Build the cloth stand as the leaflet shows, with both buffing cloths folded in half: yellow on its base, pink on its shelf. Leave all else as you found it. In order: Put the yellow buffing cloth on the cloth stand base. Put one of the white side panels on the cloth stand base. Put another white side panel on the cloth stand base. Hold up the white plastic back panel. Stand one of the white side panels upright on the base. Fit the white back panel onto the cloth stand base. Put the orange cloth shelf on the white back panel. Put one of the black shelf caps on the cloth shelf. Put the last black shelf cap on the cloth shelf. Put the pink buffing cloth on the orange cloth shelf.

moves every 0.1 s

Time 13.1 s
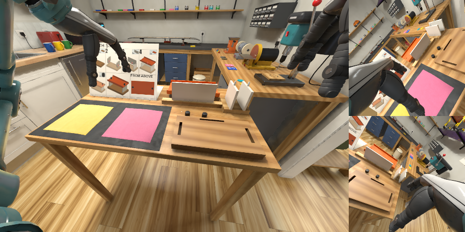C539 R553520296500600500542500591096t515488623i521606624m504606625e599509245 L457533331500600500458500409096t515512623i521394624m504394625e397537308 E525539

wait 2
R500501500 L500501500
Re501498499 Le497498497
Re502496497 Le495495494
R500500500e502495497 L500500500e493494493
Re502496497 Le493494492
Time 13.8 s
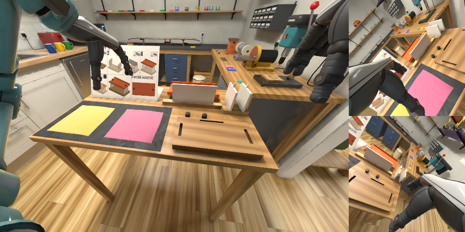C539 R554524298500600500542500591096t515488623i521606624m504606625e600511246 L458536333500600500458500409096t515512623i521394624m504394625e396538308 E525539

Re502495496 Le492492491
R500501500e502494495 Le492491490
Re502493495 Le492491490
Re502492495 L500501500e492490489
Re503491494 Le490487487
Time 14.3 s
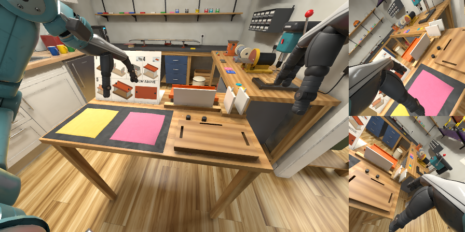C539 R556532302500600500542500591096t515488623i521606624m504606625e603515247 L460544337500600500458500409096t515512623i521394624m504394625e393542306 E525539

Re503490493 Le489484486
Re502491494 Le491486488
Re502492495 Le493487490
Re501492495 Le493487490
Re501492495 Le493487490
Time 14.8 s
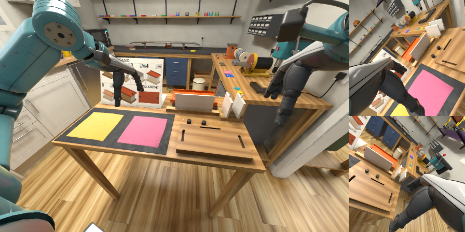C539 R558543307500600500542500591096t515488623i521606624m504606625e606521249 L462555342499600500458500409096t515512623i521394624m504394625e391545305 E525539

Re501491495 Le494486490
Re501490494 Le493483489
Re501489493 Le493482489
Re501489493 Le494483490
R500500500e501488494 L500500500e495483491
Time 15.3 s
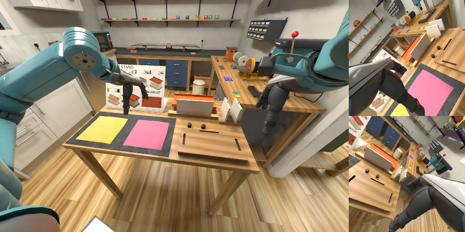C539 R560553311500600500541500591096t515488623i521606624m504606625e609526250 L464566346500600500459500409096t515512623i521394624m504394625e390547304 E525539

Re500489494 Le495482491
Re500489495 Le496482492
R500499500e500490495 Le496485493
Re500493496 Le497489495
Re500494497 L500499500e498491496
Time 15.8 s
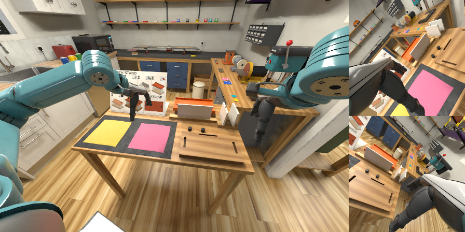C539 R562564315500600500542500591096t515488623i521606624m504606625e611532252 L466577350500600500458500409096t515512623i521394624m504394625e389549304 E525539

Le498492497
hold
Re500497499 Le499497499
R500498500 L500499500
hold
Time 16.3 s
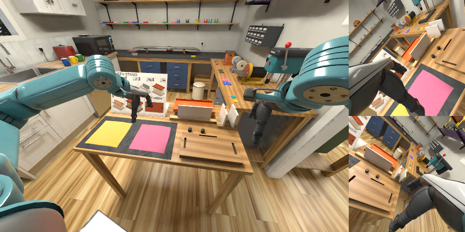C539 R562567316500600500542500591096t515488623i521606624m504606625e611533252 L466580351500600500458500409096t515512623i521394624m504394625e389550304 E525539

hold
hold
hold
E488507
E463522
E434539
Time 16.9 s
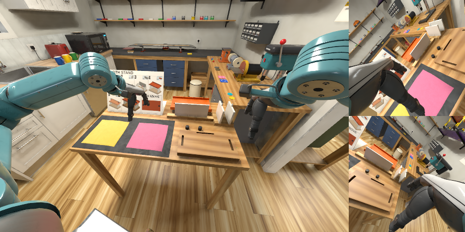C540 R558567319500600500537500593096t515488623i521606624m504606625e610533258 L460579349500600500463500407096t515512623i521394624m504394625e385549298 E521540

E416549
E419547
R500500500 E444533
hold
hold
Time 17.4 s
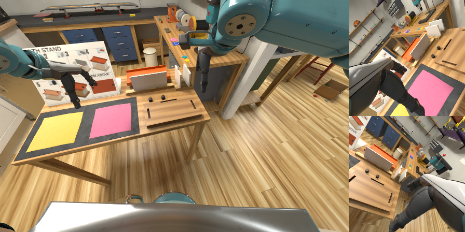C553 R522562335500600500502500600096t515488623i521606624m504606625e593528296 L420575329500600500498500400096t515512623i521394624m504394625e368545255 E501553

hold
hold
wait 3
Li499500500m500504500
Li498500500m500524497
Li496500500m501551480
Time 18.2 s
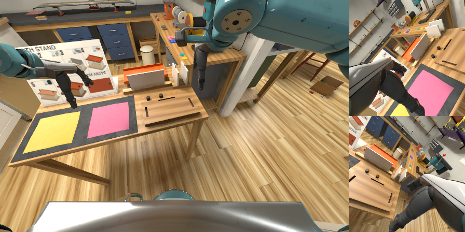C553 R521562335500600500500500600096t515488623i521606624m504606625e592528297 L419575328500600500500500400095t515512623i520394624m504408624e368545253 E500553

Li495500500m502556456
Lm502536456
Lm501514472
hold
Lm500501494
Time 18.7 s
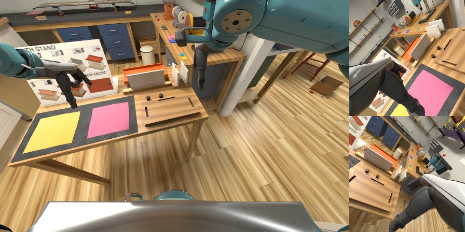C553 R521562335500600500500500600096t515488623i521606624m504606625e592528297 L419575328500600500500500400071t515512623i516396624m506456579e368545253 E500553

hold
Ri499500500m500496500 Lm500500497
Ri497500500m500476497
Ri496500500m501449480
Ri495500500m502444456
